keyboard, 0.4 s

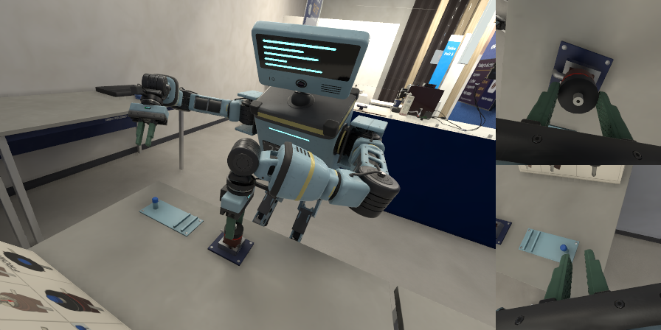R -296 289 663, 3 74 -67, -100 1 -4, 19. L 18 413 454, -1 100 -1, -35 -1 -94, 50. Base. Camera 486, 6 44 89, 99 -13 0

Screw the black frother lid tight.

L> d1 e28 x9
